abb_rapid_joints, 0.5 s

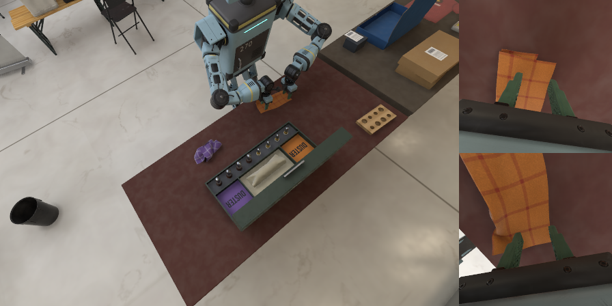R joints 73 31 -90 114 -119 86 6, 339 -96 838, -2 1 -100, 98 -22 -2, 44. L joints 81 26 -97 105 67 -80 -15, 373 78 839, -2 1 -100, 99 -14 -2, 44. Torso joints 494. Base. Camera 1022 -785 2036, -41 21 -89, 60 79 -9
T_ROB_R: MoveAbsJ [72.8,31.1,-90.2,113.6,-119.2,85.8,6.2], vmax, fine, tool0;
T_ROB_R: g_MoveTo 44.4;
T_ROB_L: MoveAbsJ [81.5,25.8,-97.5,105.2,67.3,-80.0,-15.2], vmax, fine, tool0;
T_ROB_L: g_MoveTo 44.4;
Set_torso [493.6];
Set_base [0.0,0.0,0.0];

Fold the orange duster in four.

T_ROB_R: MoveAbsJ [72.6,31.2,-90.3,113.5,-119.5,85.6,6.4], vmax, fine, tool0;
T_ROB_L: MoveAbsJ [81.4,25.6,-97.5,104.8,67.3,-79.9,-15.7], vmax, fine, tool0;
Set_base [0.1,-0.2,0.0];
